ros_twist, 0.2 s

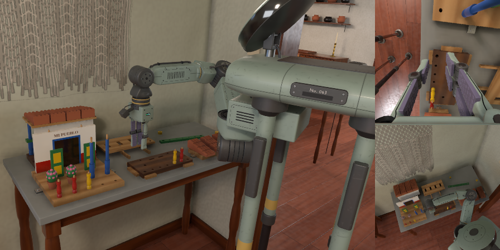R 569 60 128, 0 -1 -100, 97 -24 0, 30. Base. Camera -108 941 590, 45 -83 -33, -86 -50 7

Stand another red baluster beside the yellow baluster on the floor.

twist: {linear: {x: 0.083, y: 0.230, z: 0.010}, angular: {x: 0.00, y: 0.01, z: 0.17}}
gripper: {position: 0.030}
cmd_vel: {linear: {x: 0.000, y: 0.000}, angular: {z: 0.00}}
